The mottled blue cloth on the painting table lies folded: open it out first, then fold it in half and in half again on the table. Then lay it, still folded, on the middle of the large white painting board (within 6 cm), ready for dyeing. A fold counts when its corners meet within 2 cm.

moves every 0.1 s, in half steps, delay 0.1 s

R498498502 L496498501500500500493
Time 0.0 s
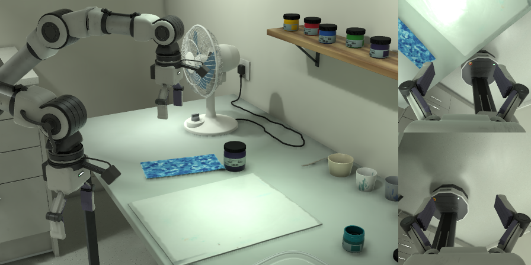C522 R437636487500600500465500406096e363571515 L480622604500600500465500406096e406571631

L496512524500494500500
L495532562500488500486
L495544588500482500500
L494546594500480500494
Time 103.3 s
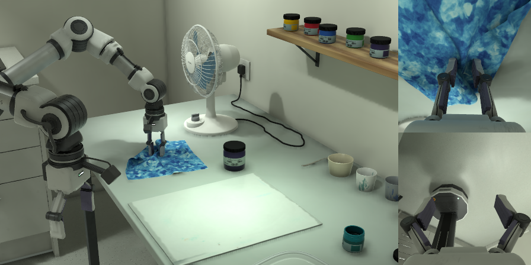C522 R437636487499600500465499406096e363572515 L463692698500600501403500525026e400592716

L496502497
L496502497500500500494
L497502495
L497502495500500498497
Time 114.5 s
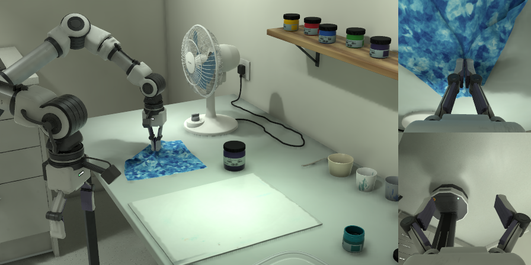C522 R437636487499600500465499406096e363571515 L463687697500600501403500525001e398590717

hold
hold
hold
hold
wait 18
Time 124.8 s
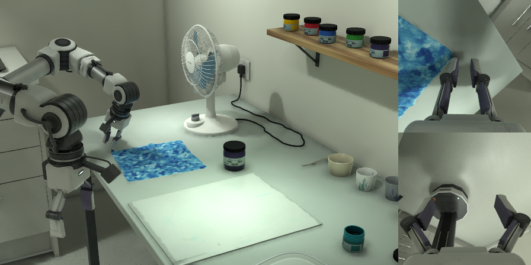C522 R437636488499600499465499406096e363572514 L422685709465589529418456537020e381615739

L568476506479538490500
L585488511474548485500
L585492513473550483500
L578496516471552483500
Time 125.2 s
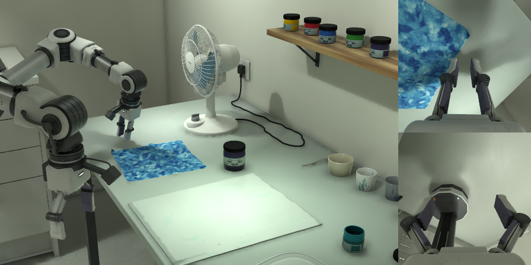C522 R437637487499600500465499406096e363572514 L436680711479595523429469563020e382606736

L570498518469554482500
L563502521469556480500
L553504521471550481500
L532502516482532489500
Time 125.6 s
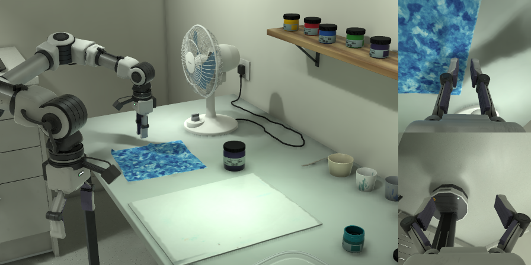C522 R437636487500600500465499406096e363572515 L450680714494599508453490588020e381609738

hold
hold
hold
L496498499500500498500
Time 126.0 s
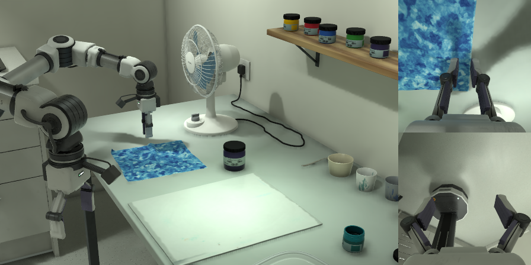C522 R437637487499600500465499406096e363572514 L454681716499600500466499594020e380612739

hold
L496510497500498498503
L499532494498496498500
L499544492
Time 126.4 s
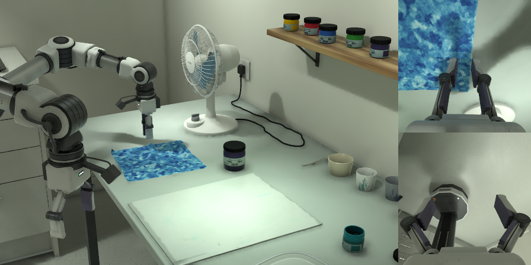C522 R437636487499600500465499406096e363572514 L455683716500600500465500594023e380613739

L499544494500498500500
L496530497
L496512499
hold
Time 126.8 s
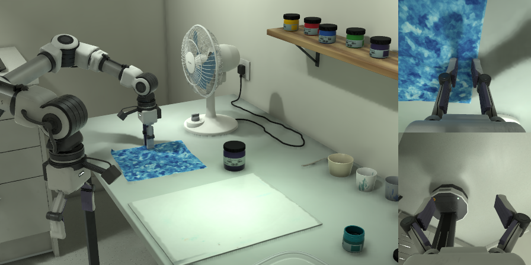C522 R437637487499600500465499406096e363572514 L455691715500600500464500593023e383611737

hold
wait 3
L494496499
hold
hold
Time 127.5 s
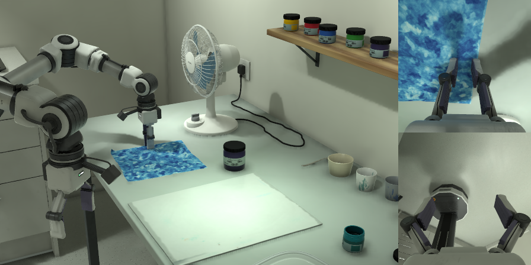C522 R437636487499600500465499406096e363572514 L455692715500600500464500593023e383611737

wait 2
L496498501
L496500501
L494502499
L494502499
L496502499
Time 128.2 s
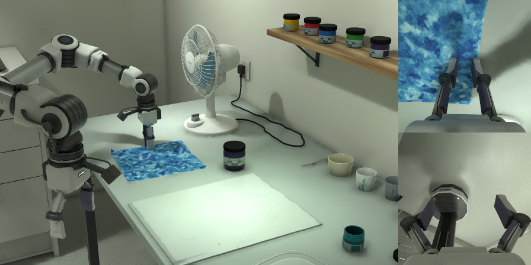C522 R437636487499600500465499406096e363572514 L455692715500600500464500593023e383612737

L496502499500500500493
L494502499
L492502499500500500490
hold
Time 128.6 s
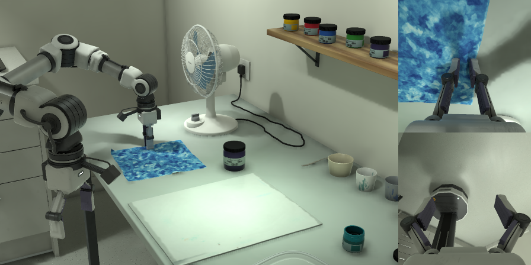C522 R437636487500600500465499406096e363572514 L455692715500600500464500593016e383611737

L492500501500500500494
L492502499500500500494
L492500499
hold
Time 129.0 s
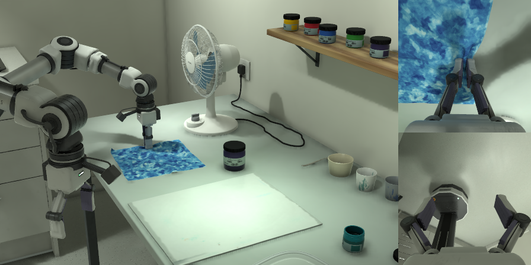C522 R437636487499600500465499406096e363572515 L454692715500600500464500593006e382613737

L492502499
L492502499500500500490
hold
hold
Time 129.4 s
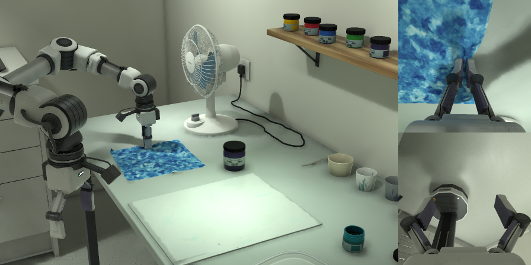C522 R437636487499600500465499406096e363572514 L454692714501600500464500593005e382614738

L498476487
L502450476500498500500
L506436467
L509440461500498500500
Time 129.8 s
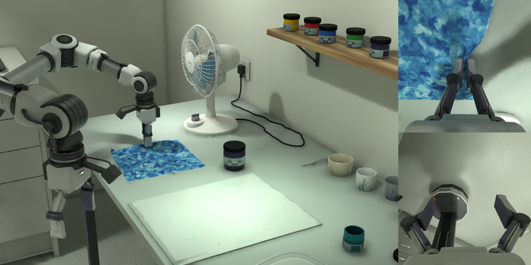C522 R437636488499600499465499406096e363572514 L454689713500600500464500593004e383609737

L515448450
L521458441
L525468429
L528478424
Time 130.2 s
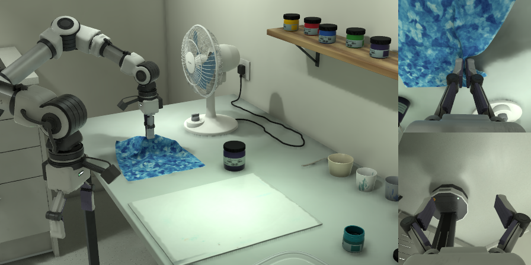C522 R437636487500600499465499406096e363572514 L457678703500600501462499593004e389592725

L528494420496500499500
L528510420
L528524420
L527528426
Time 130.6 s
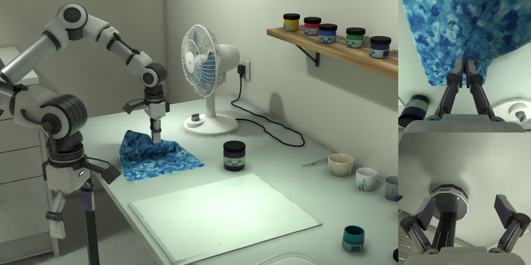C522 R437636487500600499465499406096e363571515 L464676685499600501462499593004e400580706

L514518454
L503506484
hold
hold
